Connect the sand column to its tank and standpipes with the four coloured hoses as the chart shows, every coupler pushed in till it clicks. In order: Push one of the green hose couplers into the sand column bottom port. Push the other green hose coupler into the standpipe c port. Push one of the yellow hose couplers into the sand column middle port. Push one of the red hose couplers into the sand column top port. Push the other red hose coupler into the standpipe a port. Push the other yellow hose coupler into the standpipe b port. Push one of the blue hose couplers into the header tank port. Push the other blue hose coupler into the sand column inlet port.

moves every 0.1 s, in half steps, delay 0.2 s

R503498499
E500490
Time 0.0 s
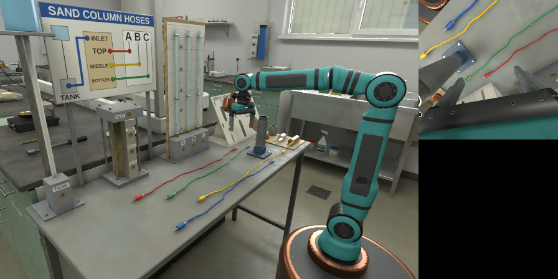C520 R546599553500600500412500452110

E500467
E500442
E500429
E501440
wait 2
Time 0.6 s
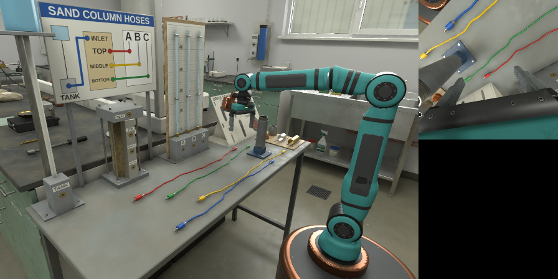C520 R546599553500600500412500452110

hold
hold
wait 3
E509497
E533487
E567473
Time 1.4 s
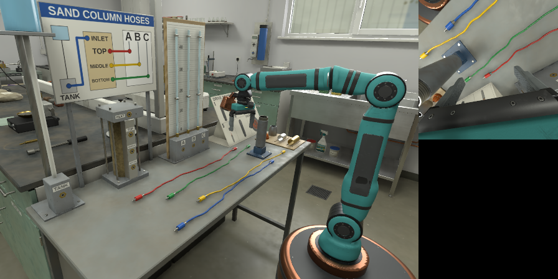C520 R546599553500600500412500452110

E602459
E627449
E637445
E630448
E607457
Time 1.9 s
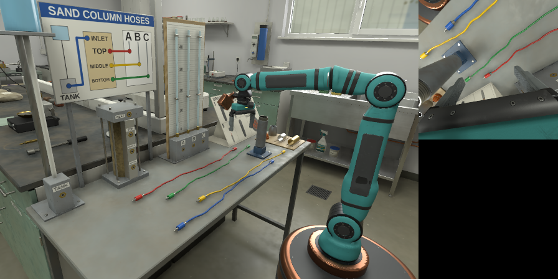C520 R546599553500600500412500452110

E570472
hold
hold
hold
hold
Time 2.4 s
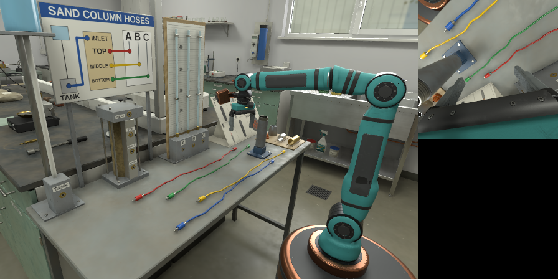C520 R546599553500600500412500452110

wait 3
E499513
E496540
E493575
E489608
E487630
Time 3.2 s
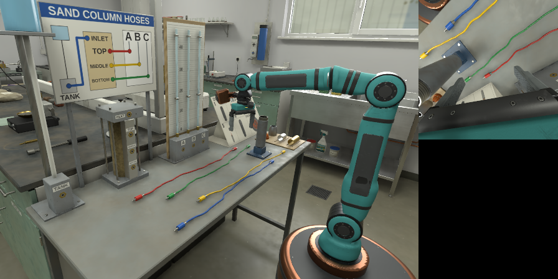C520 R546599553500600500412500452110

E486637
E488627
E490600
E494563
hold
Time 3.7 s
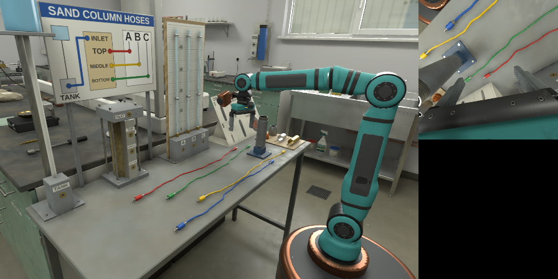C520 R546599553500600500412500452110

hold
hold
hold
hold
hold
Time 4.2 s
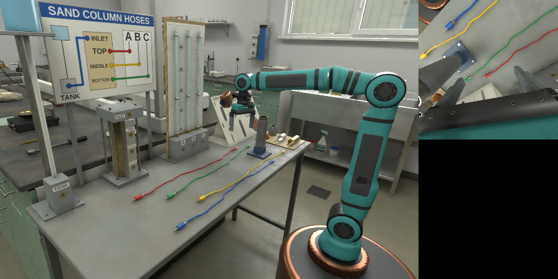C520 R546599553500600500412500452110

E500499
E500490
E500471
E493452
E458460
E417474
E377490
E350497
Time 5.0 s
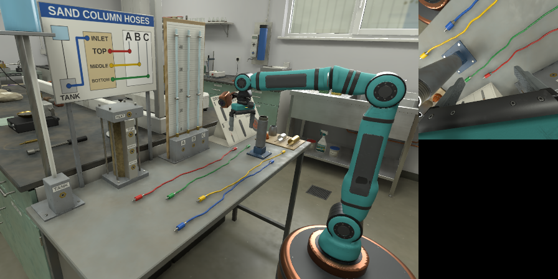C520 R546599553500600500412500452110

E332499
E321500
E314500
E313500
E317500
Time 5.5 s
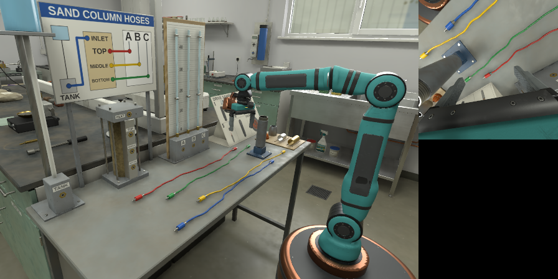C520 R546599553500600500412500452110

E327500
E341500
E360500
E383500
E409500
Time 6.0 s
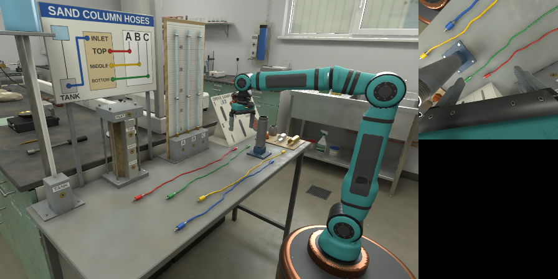C520 R546599553500600500412500452110

E438500
hold
hold
hold
hold
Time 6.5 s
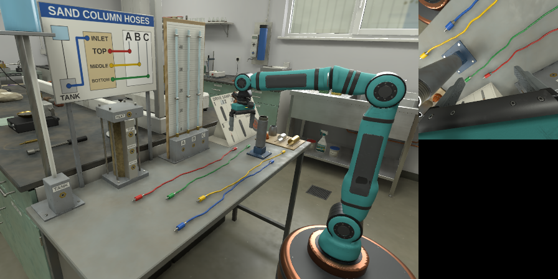C520 R546599553500600500412500452110

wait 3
E505498
E524489
E555475
E591459
E621445
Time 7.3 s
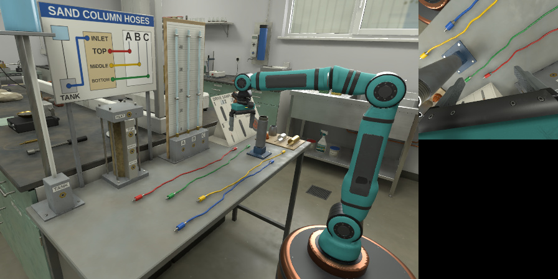C520 R546599553500600500412500452110

E639437
E642435
E629441
E602453
E565470
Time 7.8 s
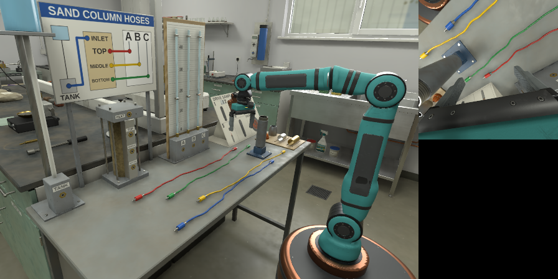C520 R546599553500600500412500452110

hold
hold
hold
hold
hold
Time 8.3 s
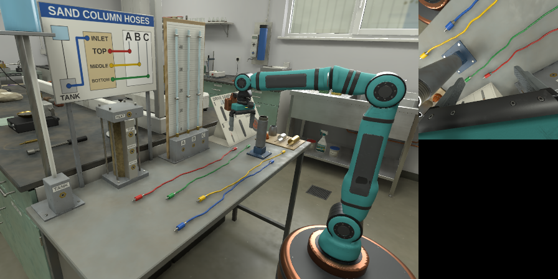C520 R546599553500600500412500452110

hold
R507482490507500504500
R514466483514500508500
R523442467523500512500
R531424455532500517500
R535410448537500520500
R538406446539500524500
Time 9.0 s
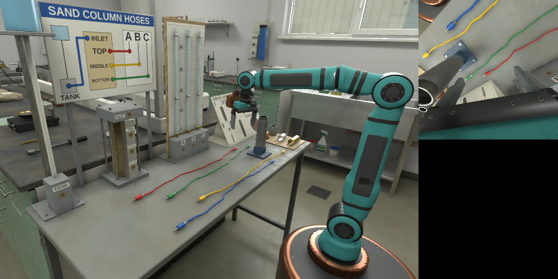C520 R548593550496600509412500452110

R539414453539500524500
R538428464539500524500
R539444478542500523500
R539456487542500523500
R541462491542500523500
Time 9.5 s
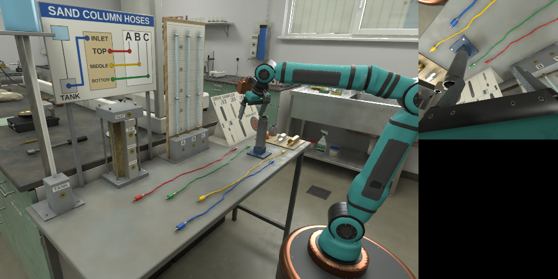C520 R554579542483593531412500453110

R542464493541498522500
R542466493541498522500
R542468493541498522500
R542468493542500523500
R541466491541500525500
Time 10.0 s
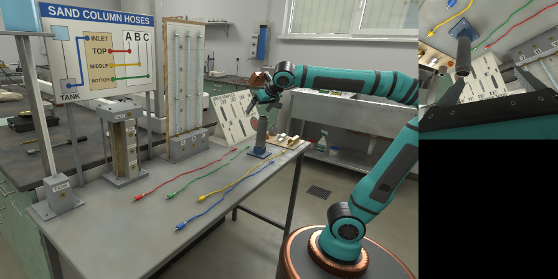C520 R561572541471578555412500452110

R541464491541500525500
R542464489541500525500
R542466489542500523500
R540466490540500522500
R534470491535500519500
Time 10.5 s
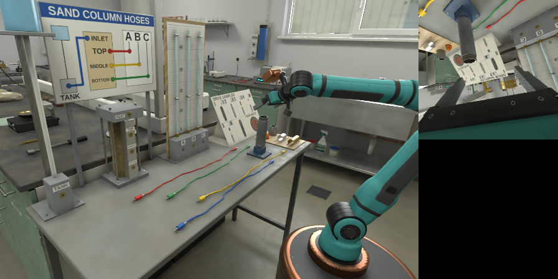C520 R569566539460556573412500452110

R527476492528500515500
R517484493
R509490496511500506500
hold
hold
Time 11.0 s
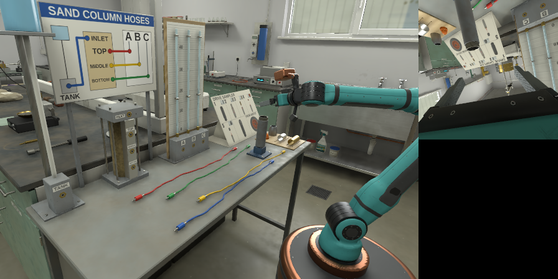C520 R575562538455536582412500452110

hold
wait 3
B499502501
B497509505
B494519512
B490529519
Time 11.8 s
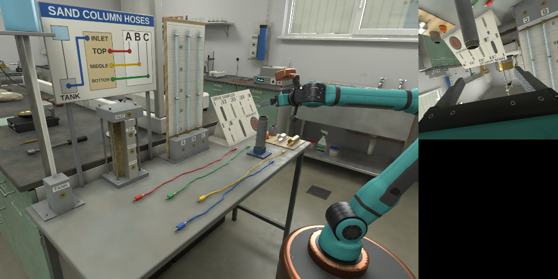C520 R575561538455534582412500452110

B486538524
B482547529
B480554534
B477560538
B476564541
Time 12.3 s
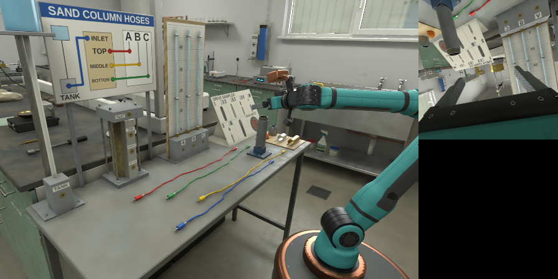C520 R560561519450534579416500446110

B474567543
B474569544
B474569544
B475567543
B476563540
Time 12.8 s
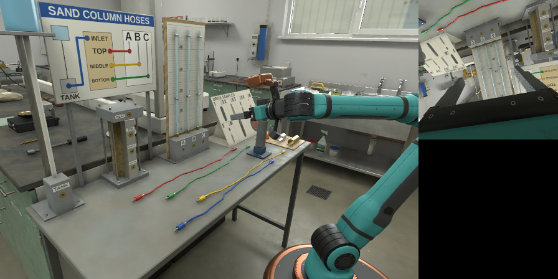C520 R530561471438534570425500434110

B478558537
B480552533
B483544528
B487535523
B491526517
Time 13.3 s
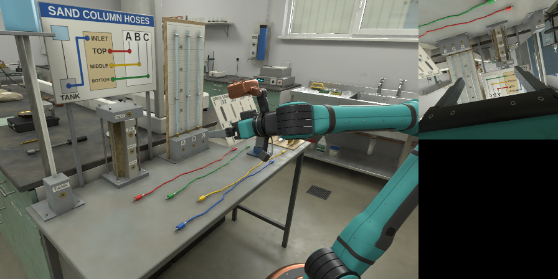C520 R511561428429534562434500425110

B495516510
hold
hold
hold
hold
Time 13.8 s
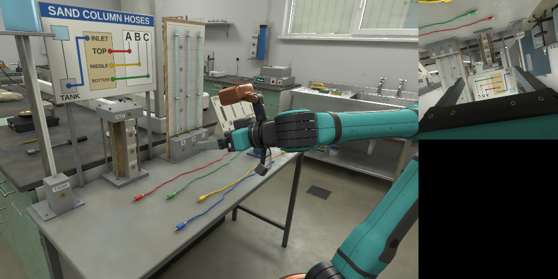C520 R506561414427534559438500422110

hold
E499505
E496524
E490555
E484586
E480604
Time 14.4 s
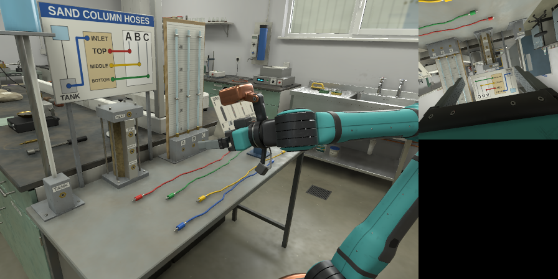C520 R506561414427534558438500422110

E481599
E486572
hold
hold
hold
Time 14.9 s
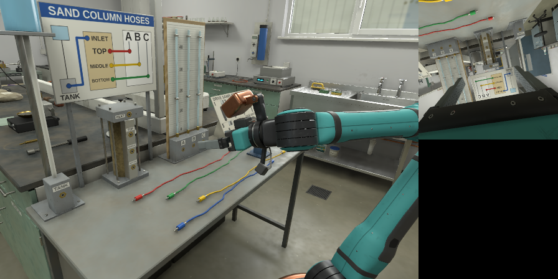C520 R506561414427534558438500422110

hold
hold
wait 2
E507499
E519496
E527494
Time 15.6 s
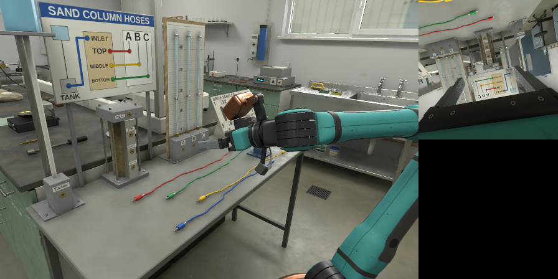C520 R506561414427534558438500422110

E523495
hold
hold
hold
hold
